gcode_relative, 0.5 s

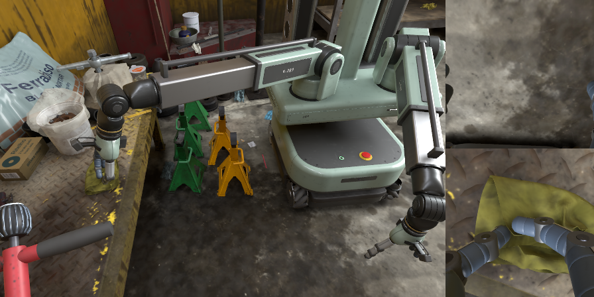R 390 -865 473, 8 -38 -92, -89 -44 10, 24, tips 0 -18 146, 12 1 142, -12 46 147. L 566 -18 196, 0 0 -100, 0 -100 0, 126, tips 0 75 145, 12 -74 147, -12 -74 147. Camera 916 -546 1024, -73 3 -68, 8 100 -4

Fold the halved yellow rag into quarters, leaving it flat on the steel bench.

T1 G91 G1 X0.4 Y-0.7 Z-1.0 A1.0 B-3.0 C0.1 S24.1
